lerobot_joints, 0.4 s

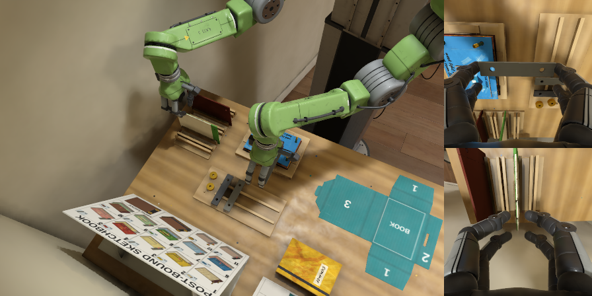R joints 14 -21 77 47 135 127 108, 473 -294 152, 0 1 -100, 98 21 0, 20, tips 19 -18 146, 18 18 147, -18 18 146, -18 -18 147. L joints -27 -3 31 77 132 132 -9, 447 13 92, 1 0 -100, 98 22 1, 105, tips 19 59 148, 18 -62 147, -18 -67 147, -18 68 147. Torso joints 841. Base. Camera 779 252 1014, -28 -36 -89, -66 75 -9
{"right_j1.pos": 14.0, "right_j2.pos": -21.5, "right_j3.pos": 76.6, "right_j4.pos": 46.8, "right_j5.pos": 134.9, "right_j6.pos": 127.4, "right_j7.pos": 108.5, "right_grip.pos": 16, "right_thumb_x.pos": 18.7, "right_thumb_y.pos": -17.7, "right_thumb_z.pos": 146.2, "right_index_x.pos": 18.4, "right_index_y.pos": 17.8, "right_index_z.pos": 146.6, "right_middle_x.pos": -18.4, "right_middle_y.pos": 18.1, "right_middle_z.pos": 146.2, "right_ring_x.pos": -18.4, "right_ring_y.pos": -18.0, "right_ring_z.pos": 146.9, "left_j1.pos": -26.7, "left_j2.pos": -2.8, "left_j3.pos": 30.6, "left_j4.pos": 77.2, "left_j5.pos": 132.0, "left_j6.pos": 131.6, "left_j7.pos": -8.9, "left_grip.pos": 83, "left_thumb_x.pos": 19.3, "left_thumb_y.pos": 58.8, "left_thumb_z.pos": 147.6, "left_index_x.pos": 18.4, "left_index_y.pos": -61.7, "left_index_z.pos": 147.2, "left_middle_x.pos": -18.4, "left_middle_y.pos": -67.5, "left_middle_z.pos": 146.7, "left_ring_x.pos": -18.4, "left_ring_y.pos": 67.5, "left_ring_z.pos": 146.6, "t1.pos": 841.3, "forward.pos": 0.0, "left.pos": 0.0, "turn_left.pos": 0.0}

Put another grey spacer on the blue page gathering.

{"right_j1.pos": 13.9, "right_j2.pos": -21.5, "right_j3.pos": 76.5, "right_j4.pos": 46.9, "right_j5.pos": 134.9, "right_j6.pos": 127.4, "right_j7.pos": 108.6, "right_grip.pos": 15, "right_thumb_x.pos": 18.7, "right_thumb_y.pos": -17.8, "right_thumb_z.pos": 146.2, "right_index_x.pos": 18.4, "right_index_y.pos": 18.4, "right_index_z.pos": 146.5, "right_middle_x.pos": -18.4, "right_middle_y.pos": 18.3, "right_middle_z.pos": 146.2, "right_ring_x.pos": -18.4, "right_ring_y.pos": -17.9, "right_ring_z.pos": 146.9, "left_j1.pos": -32.1, "left_j2.pos": -16.8, "left_j3.pos": 33.6, "left_j4.pos": 89.5, "left_j5.pos": 129.8, "left_j6.pos": 135.0, "left_j7.pos": -5.9, "left_grip.pos": 71, "left_thumb_x.pos": 19.3, "left_thumb_y.pos": 53.0, "left_thumb_z.pos": 148.4, "left_index_x.pos": 18.4, "left_index_y.pos": -54.0, "left_index_z.pos": 148.4, "left_middle_x.pos": -18.4, "left_middle_y.pos": -67.0, "left_middle_z.pos": 146.5, "left_ring_x.pos": -18.4, "left_ring_y.pos": 66.9, "left_ring_z.pos": 146.5, "t1.pos": 841.4, "forward.pos": 0.1, "left.pos": 0.0, "turn_left.pos": 0.0}
